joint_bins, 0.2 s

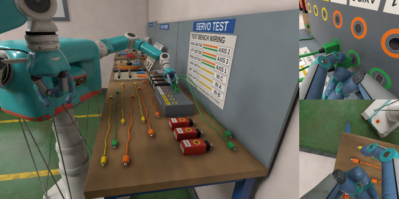R joints 78 76 -42 116 -70 110 153, 376 -303 1086, 0 0 -100, 0 100 0, 0, tips 0 26 78, 32 0 123, 0 32 123, 15 0 92. L joints 34 98 -54 96 151 -39 -33, 467 454 913, 48 -58 -65, -84 -9 -54, 0, tips 0 -26 79, 16 0 125, 0 -21 127, 15 0 93. Torso joints 407. Base. Camera 721 -563 1256, -35 85 -39, 93 38 0

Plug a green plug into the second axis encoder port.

128 128 128 128 128 128 128 0 128 128 128 128 128 128 128 128 128 128 128 128 127 127 128 127 128 128 127 0 128 128 128 128 128 128 128 128 128 128 128 128 128 128 128 128
